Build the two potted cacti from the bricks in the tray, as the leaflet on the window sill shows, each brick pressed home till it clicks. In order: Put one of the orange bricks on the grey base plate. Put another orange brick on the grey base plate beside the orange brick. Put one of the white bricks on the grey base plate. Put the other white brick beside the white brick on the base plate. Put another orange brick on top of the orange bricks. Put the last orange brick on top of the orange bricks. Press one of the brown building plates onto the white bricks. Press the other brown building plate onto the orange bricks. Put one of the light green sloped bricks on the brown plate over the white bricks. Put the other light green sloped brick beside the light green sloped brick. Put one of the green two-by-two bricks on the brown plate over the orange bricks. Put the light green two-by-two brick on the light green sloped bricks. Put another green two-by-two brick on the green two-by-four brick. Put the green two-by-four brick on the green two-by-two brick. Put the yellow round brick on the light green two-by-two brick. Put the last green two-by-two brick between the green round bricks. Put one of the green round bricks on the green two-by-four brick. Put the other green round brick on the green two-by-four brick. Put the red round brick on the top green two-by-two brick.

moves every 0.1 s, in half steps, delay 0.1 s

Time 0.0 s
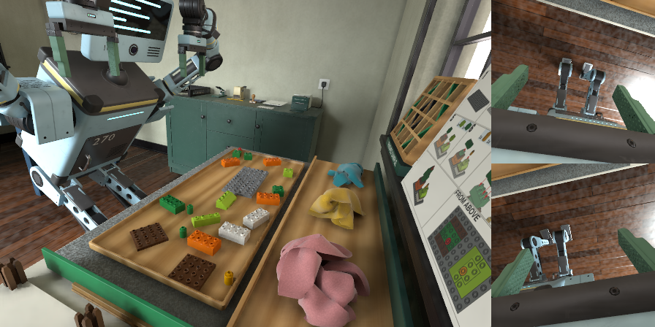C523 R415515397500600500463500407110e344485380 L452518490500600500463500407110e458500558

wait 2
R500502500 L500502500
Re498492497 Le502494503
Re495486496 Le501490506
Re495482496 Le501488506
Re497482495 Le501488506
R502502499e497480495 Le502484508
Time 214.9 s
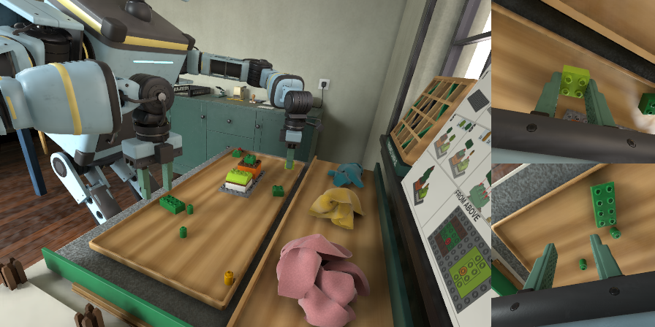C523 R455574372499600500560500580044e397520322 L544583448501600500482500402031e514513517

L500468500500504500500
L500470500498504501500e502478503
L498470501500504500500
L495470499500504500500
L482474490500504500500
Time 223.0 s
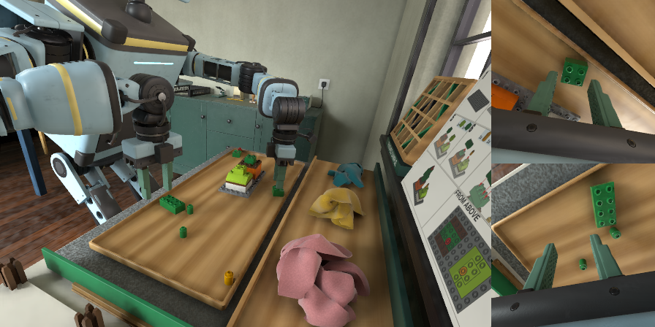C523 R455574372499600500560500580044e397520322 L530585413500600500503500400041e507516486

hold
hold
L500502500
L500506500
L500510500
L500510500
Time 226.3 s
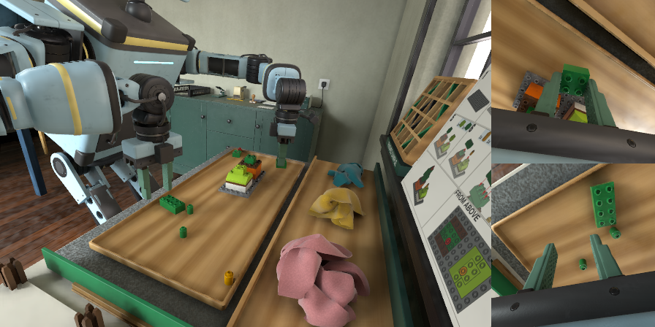C523 R455574372499600500560500580044e397520322 L532574429500600499494499400031e513509503

L515482572503512501500
L517480571501510502500
L516478574500510500500
L506480580500510500500e497484578
L495488586500510500500
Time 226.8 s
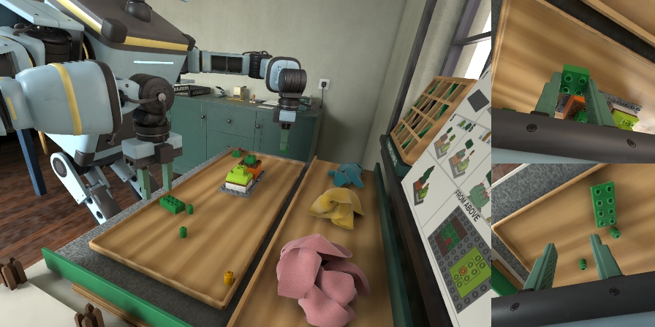C523 R455574372499600500560500580044e397520322 L537567450501600500482500402031e515506522

L492494588501510502500
L489496588501510502500
L486496587500510500500
L485494585500512500500e475492580
L485494576501510502500
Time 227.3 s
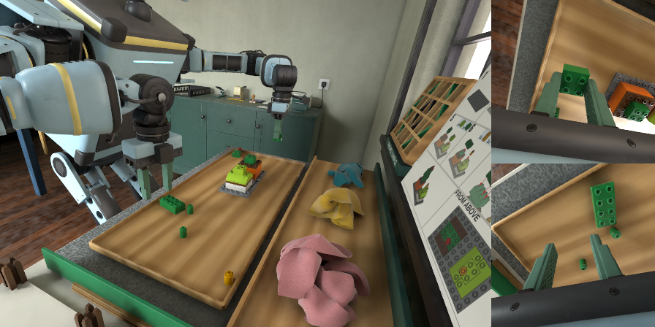C523 R455574372499600500560500580044e397520322 L533566475501600499473500404031e511504546

L486494566503508501500
L492494549502506499500
L495500535500504500500
L500502519
hold
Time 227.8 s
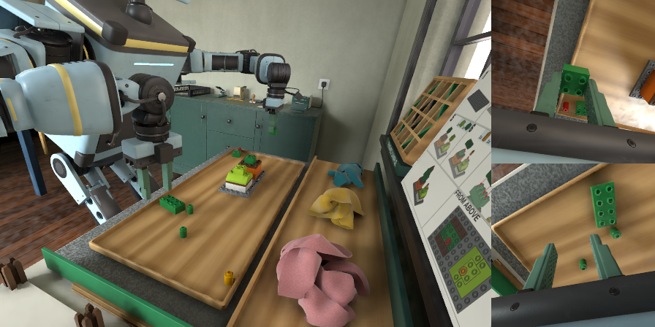C523 R455574372499600500560500580044e397521321 L531565489501600500467500406031e504503561

L500500500
hold
R502502503
R506506518
R509510534
R512516551
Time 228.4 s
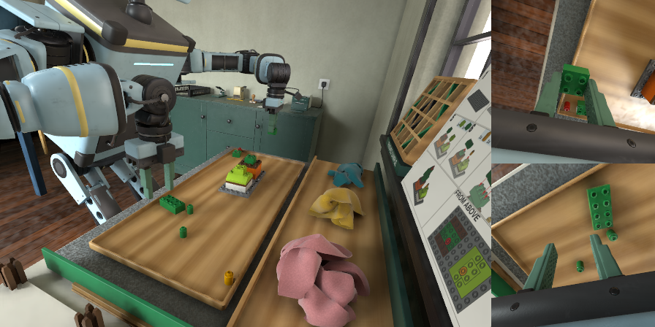C523 R456575375499600500560500580044e399521322 L531565489500600500467500406031e504504562

R514520559
R511524549
R508528533499500498500
R504530519
R500530507
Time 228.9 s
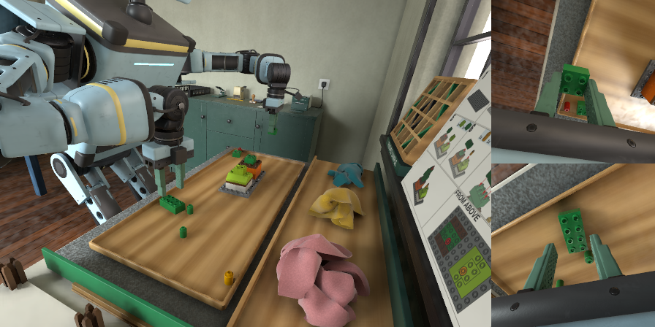C523 R459581387500600500560500580044e411528326 L531565489500600500467500406031e504504562

R500522500
R499514498
hold
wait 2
R500502500
R501506497500498500500e498494501
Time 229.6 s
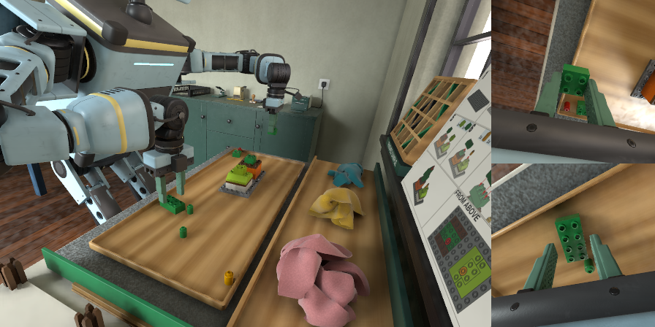C523 R458586387500600500560500580044e410531327 L531565489500600500467500406031e504504562

R501510497
R500512500
R499512503
R500510500
R500510500
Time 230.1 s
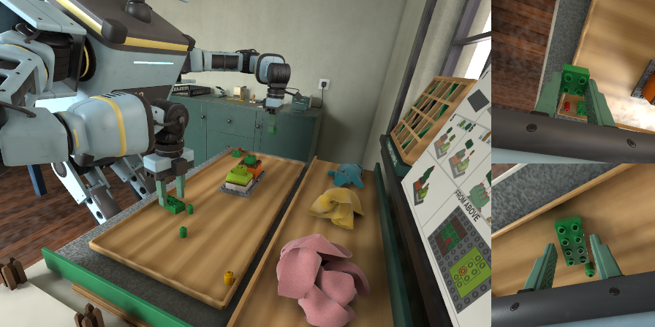C523 R458588387500600500559500581044e410531327 L531565489500600500467500406031e504503562

R500510500
R500510500
R499508498
hold
R500500500
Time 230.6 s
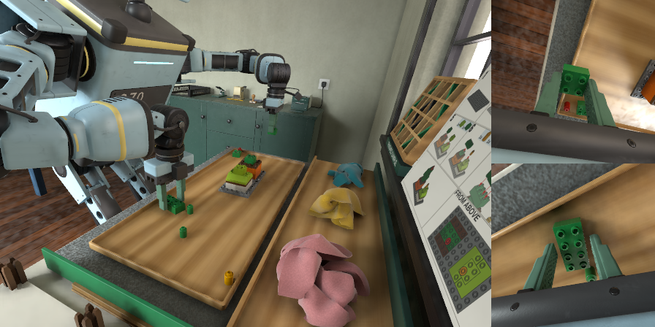C523 R458591387500600500559500581044e410532328 L531565489500600500467500406031e504503562

hold
R500500500500500500460
R500500500500500500460
R500500500500500500463
hold
hold
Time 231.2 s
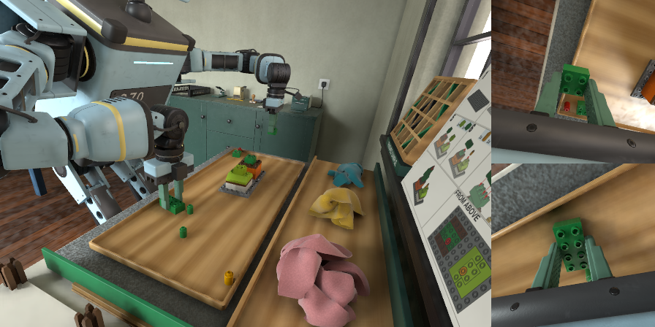C523 R458591387500600500559500580031e410532328 L531565489500600500467500406031e504503562

hold
R500492500
R499482498
R499474498
R500470500
R501468502500506500500
R501466502500514500500
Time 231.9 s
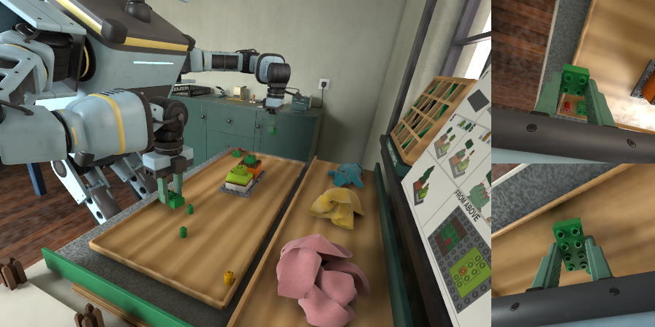C523 R458586387500600500559500581031e410530327 L531565489500600500467500406031e504503562

R501468502500520500500
R501470502501524502500
R501470502501526502500
R500468500500526500500
R500470500500526500500
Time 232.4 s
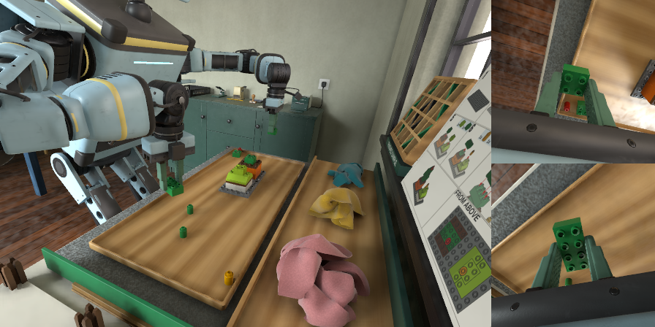C523 R458578387500600500572500569031e411527327 L531565489500600500467500406031e504503562

R501470502500526500500
R506470506500524500500
R518474515500524500500
R534484533500526500500e554496521
R546492550500526500500
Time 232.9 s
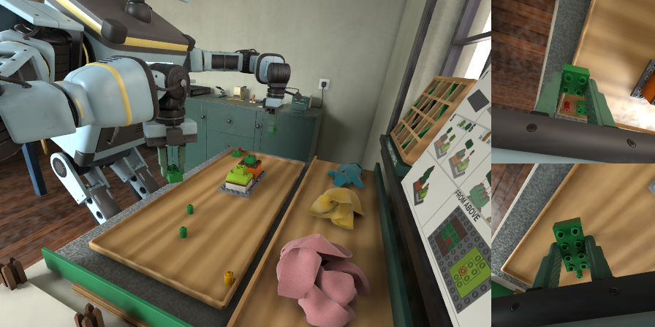C523 R460569389500600500588500548031e415525327 L531565489500600500467500406031e504503562

R552500557500526500500
R554502556500526500500
R554502556500524500500
R552500557500524500500
R550498557499526498500e560480546
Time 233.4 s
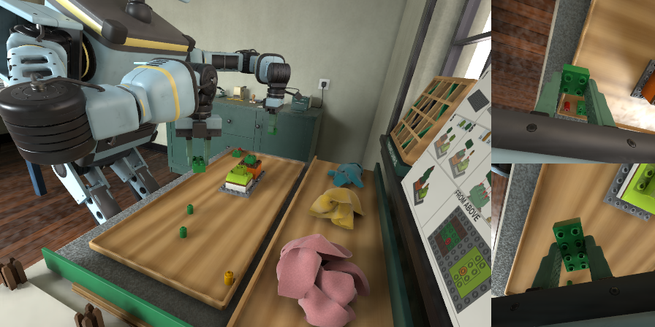C523 R473568402499600500596501527031e435527339 L531565489500600500467500406031e504503562

R549496555501526497500
R553494554502524499500e550484549
R554498556500524500500
R555502558500526500500
R552504560502526499500
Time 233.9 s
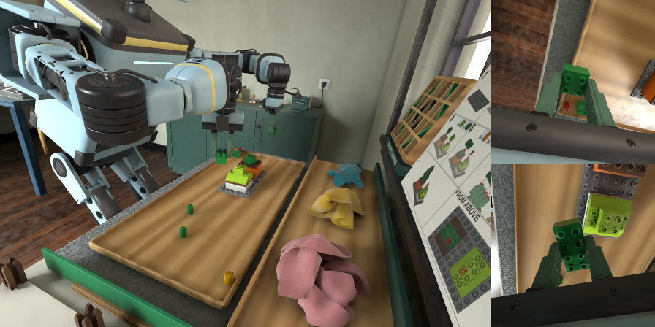C523 R488567420499600500600501501031e450523354 L531565489500600500467500406031e504503562

R551504558501526497500
R550502557499526498500
R551500556500524500500
R550500554502524499500
R540506539501520497500
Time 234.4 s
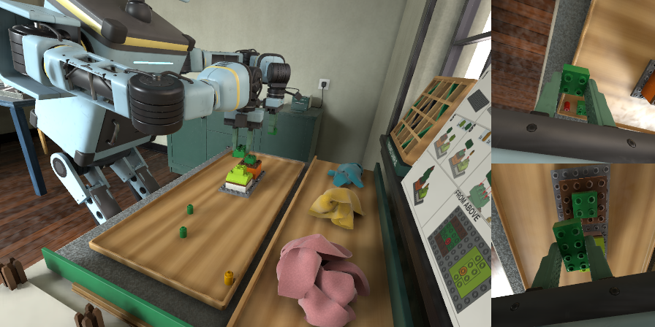C523 R503568436499600500597501476031e460523372 L531565489500600500467500406031e504503562

R526510524499512498500
R512512512
R503510505
hold
hold
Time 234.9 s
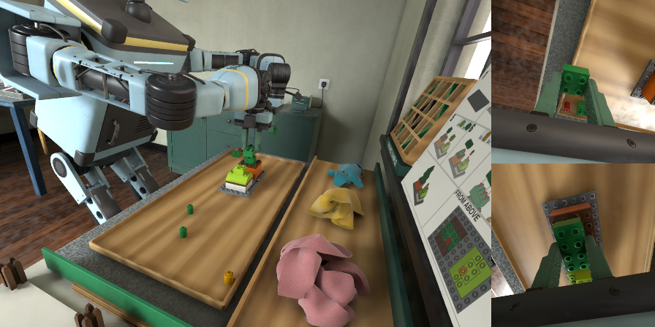C523 R509570442500600500594500466031e463524381 L531565489500600500467500406031e504503562

hold
R502502499
R502506499
R500508500
R500506500
R499504498
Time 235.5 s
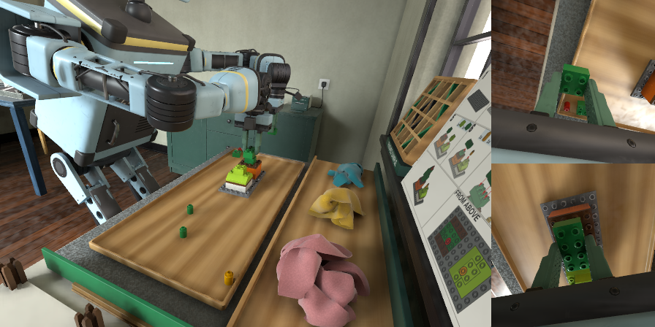C523 R509572442500600500594500466031e463524381 L531565489500600500467500406031e504503562

R499504498
hold
R500502500
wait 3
R500500500
hold
R501500502
hold
hold
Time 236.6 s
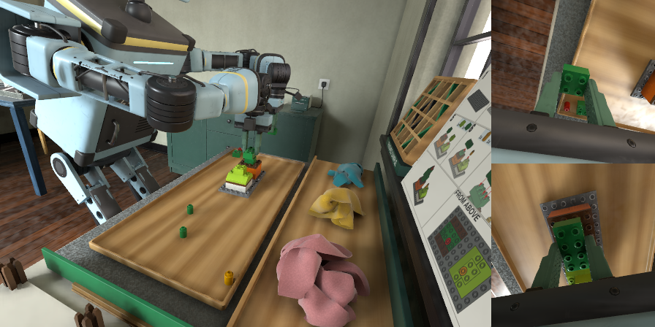C523 R509572442500600500594500466031e463525381 L531565489500600500467500406031e504503562

hold
hold
R503500501
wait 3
R499500498
hold
R501502497
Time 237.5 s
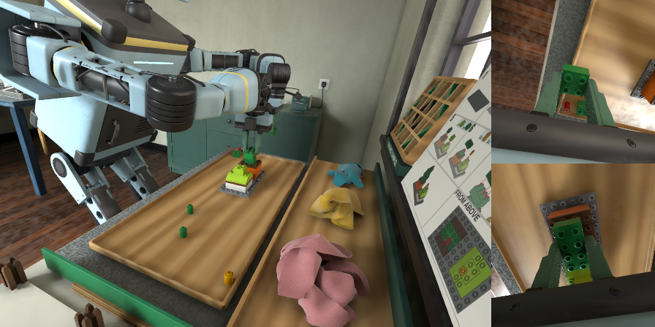C523 R509572442500600500594500466031e463525381 L531565489500600500467500406031e504503562

hold
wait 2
R500504500
R500510500
R500512500
R500516500
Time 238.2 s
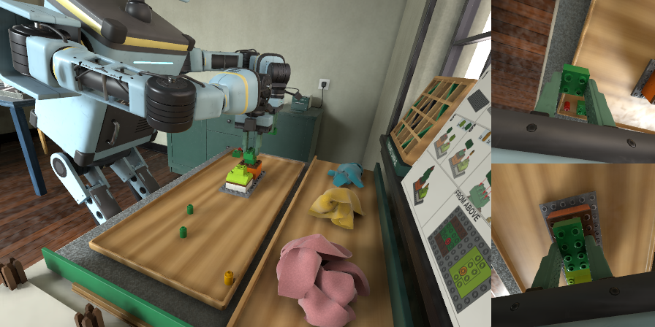C523 R509573442500600500594500466031e463525381 L531565489500600500467500406031e504503562

R500516500
R500514500
R500516500
hold
R500518500
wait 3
R500500500
hold
hold
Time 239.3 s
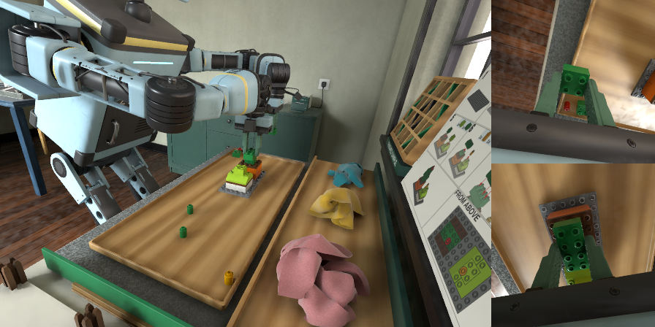C523 R509573442500600500594500466031e463525381 L531565489500600500467500406031e504503562

R498500501500502500515
R500500500500502500512
R500500500
hold
hold
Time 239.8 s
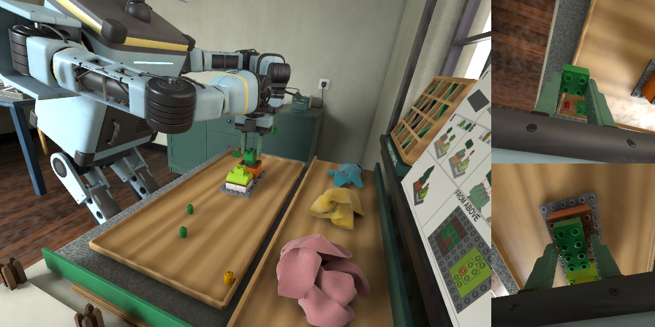C523 R509573442500600500594500465043e463525381 L531565489500600500467500406031e504503562

hold
R500490500
R501480497
R499472491
R499472482500502500500
R495480456500514500500
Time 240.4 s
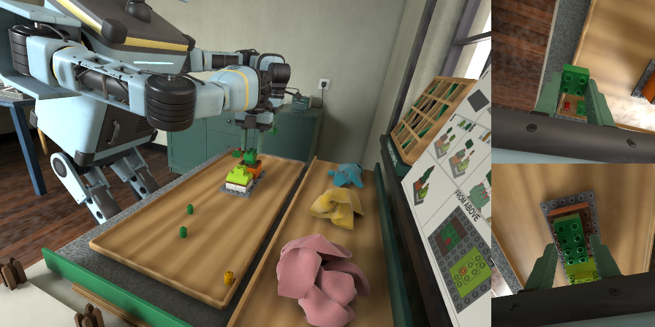C523 R509569441500600500594500465043e463524380 L531565489500600500467500406031e504503562

R492492428500526500485
R490498413501534502500
R491500410501536502500
R491502410500534500500e463500434
R491504410500534500500
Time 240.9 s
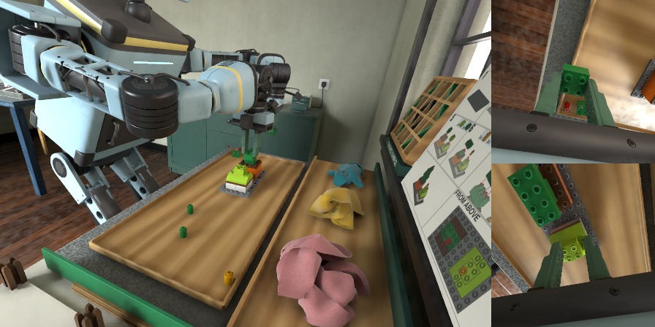C523 R507567422500600501583500444028e457524365 L531565489500600500467500406031e504503562

R490502408500534500500
R489502407500534500500
R490502408500534500500
R488508409498536501500
R488510414498536501500
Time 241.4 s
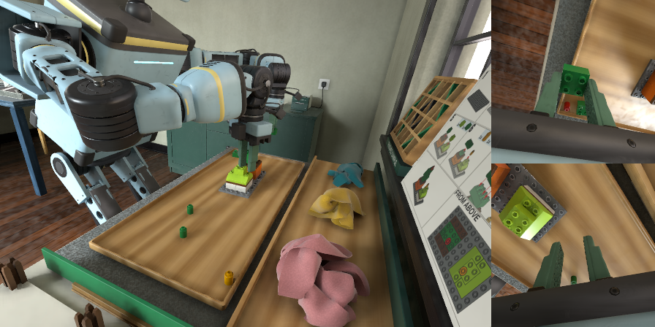C523 R505567397501600501560500420028e445525349 L531565489500600500467500406031e504503562

R492510419500534500500
R494512420500534500500e463496466
R493514418500534500500
R494514420500534500500
R493516421500534500500
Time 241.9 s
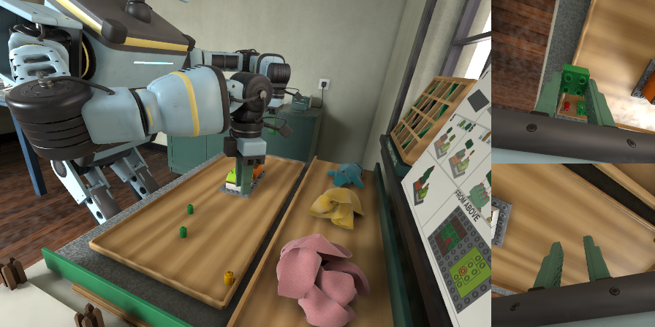C523 R503570376500600500534500406028e434525339 L531565489500600500467500406031e504503562

R493516421500534500500
R492514419500534500500
R491510417500536500500
R491510417500536500500
R488512417500534500500
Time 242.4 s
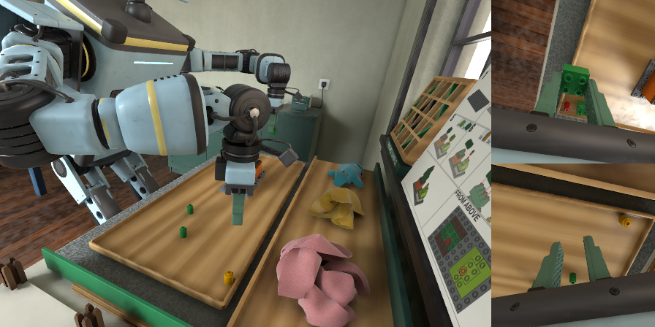C523 R501574351500600501497501400028e426526333 L531565489500600500467500406031e504503562

R486514422500534500500e477494485
R489524439498534501500
R494530459497530499500
R500530481499518498500
R500526493
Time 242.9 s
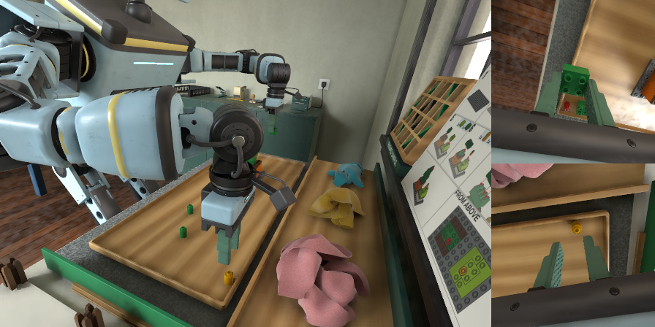C523 R498580333500600500466500406028e421527330 L531565489500600500467500406031e504503562

R500520500
R500514500
R500508500
hold
hold
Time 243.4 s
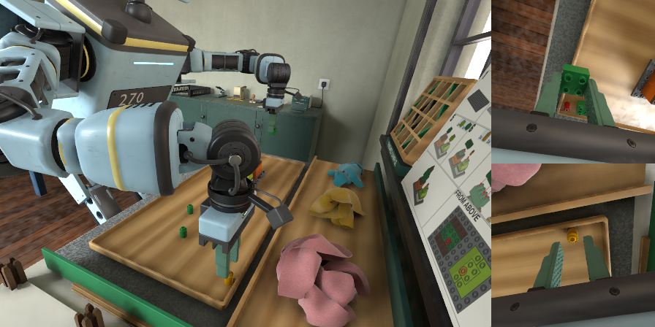C523 R498585332501600500463501407028e421529331 L531565489500600500467500406031e504503562

hold
R500504500
R499508498499500503500
R499512498
R500510500
R500512500
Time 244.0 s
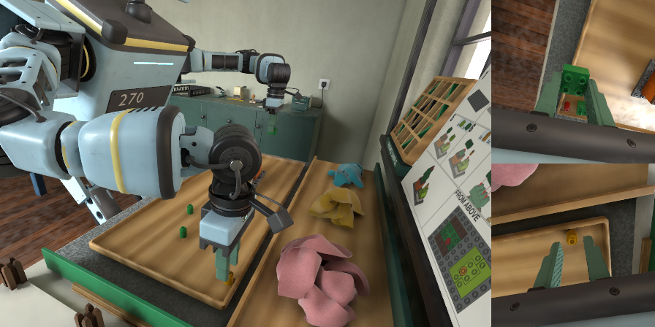C523 R498587332499600500464500407028e421529331 L531565489500600500467500406031e504503562

R500512500
R500512500
R500510500
R500510500
R500512500
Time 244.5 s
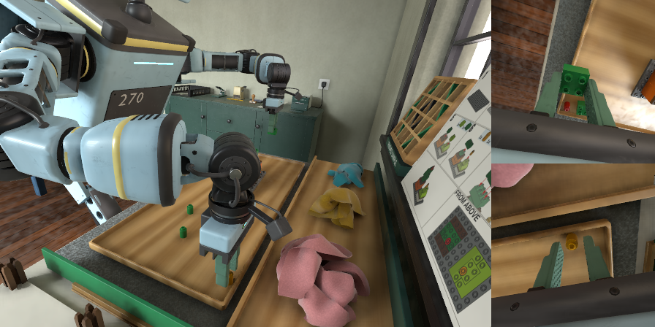C523 R498589332500600500464500407028e421530332 L531565489500600500467500406031e504503562

hold
R500504500
hold
hold
R500500500500500500472
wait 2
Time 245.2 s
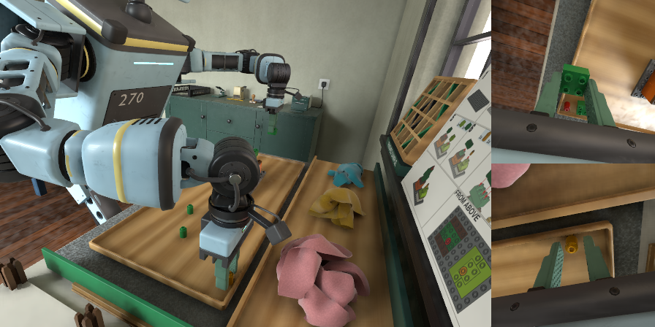C523 R498591332500600500464500407028e421531332 L531565489500600500467500406031e504503562

hold
hold
hold
R500490500
R501482502
R501476502
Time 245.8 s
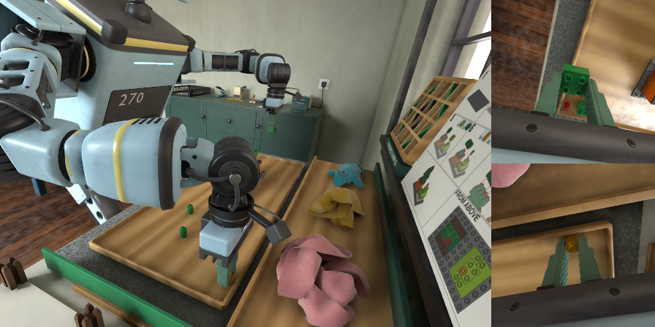C523 R498590332500600500464500407014e421531332 L531565489500600500467500406031e504503562

R498472501
R498468501
R500468500
R499468498
R499468498
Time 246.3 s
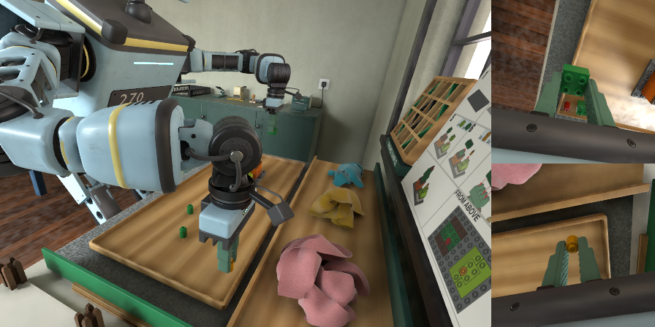C523 R498583332500600500464500407014e421528331 L531565489500600500467500406031e504503562

R500468500e500480496
R501470502
R501470502
R501468502
R501468506
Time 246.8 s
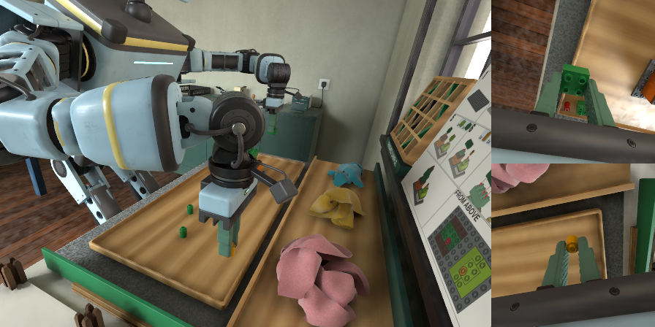C523 R498574332500600500464500407014e421524330 L531565489500600500467500406031e504503562

R501470518
R501480541
R501492564
R501500576
R500500579
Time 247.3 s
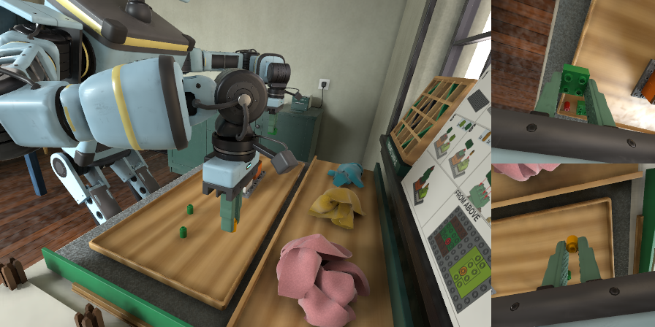C523 R498568339500600500464500407014e422523330 L531565489500600500467500406031e504503562

R500500579
R502502578e520504514
R503504575
R503502575
R503500575
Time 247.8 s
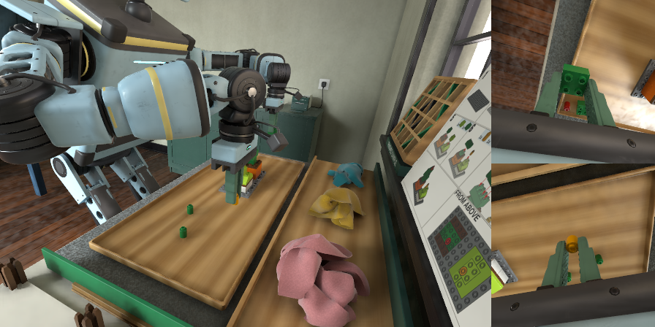C523 R498568362500600500464500407014e428525334 L531565489500600500467500406031e504503562

R503496575502500499500
R503498575
R502500578
R503500580e537496527
R503500580e539480526
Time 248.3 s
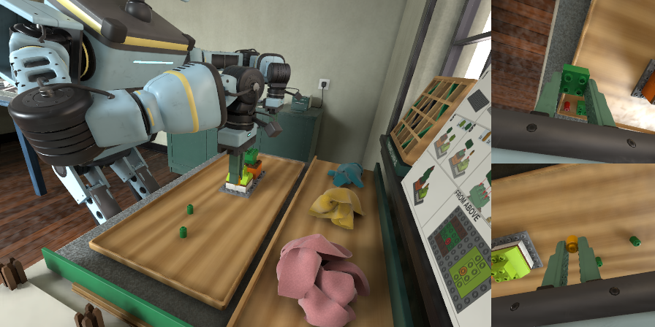C523 R499568383500600500463500407014e436528341 L531565489500600500467500406031e504503562

R503498580
R505498579
R505502579
R504502577e537500543
R502504578
